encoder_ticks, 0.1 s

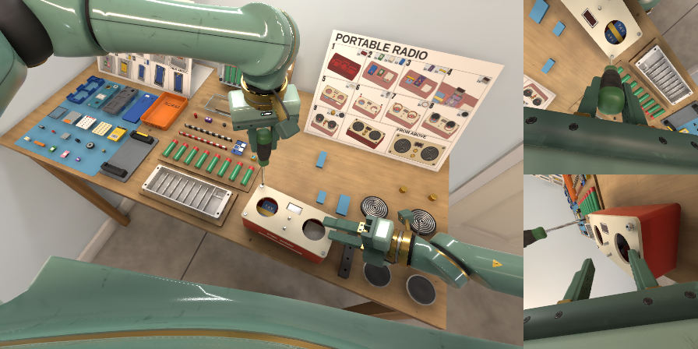R joints 52 60 -105 113 -144 -10 -78, 320 -109 104, 27 87 -42, -13 -40 -91, 49. L joints 94 23 -98 104 119 -99 -49, 417 62 248, 1 0 -100, -33 94 0, 29. Torso joints 415. Base. Camera 108 12 637, 52 9 -85, 17 -99 0
2635,2732,858,3338,410,1929,1160,49,3121,2315,936,3235,3396,919,1487,29,415,0,0,2048

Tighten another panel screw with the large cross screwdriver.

2636,2730,855,3335,410,1932,1162,50,3158,2309,892,3235,3402,968,1761,19,415,0,0,2048
